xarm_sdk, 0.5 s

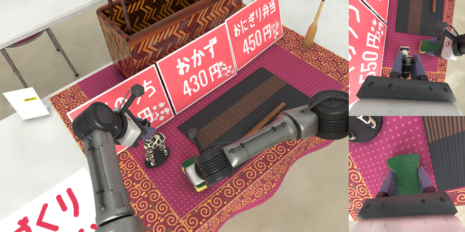R 545 144 730, 41 -4 -91, -11 -99 -1, 50. L 674 221 880, -1 -64 -77, -100 1 0, 22. Camera 253 377 1509, 52 -31 -80, -60 -80 -8
right.set_servo_cartesian([545.4, 143.8, 730.5, -179.7, -24.3, -6.3])
right.set_gripper_position(452)
left.set_servo_cartesian([674.0, 221.4, 880.4, 179.8, -40.0, -90.6])
left.set_gripper_position(199)

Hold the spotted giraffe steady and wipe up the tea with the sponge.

right.set_servo_cartesian([571.4, 77.2, 774.8, -179.7, -24.2, -11.6])
right.set_gripper_position(440)
left.set_servo_cartesian([673.8, 221.3, 880.1, 179.7, -40.0, -90.6])
left.set_gripper_position(188)
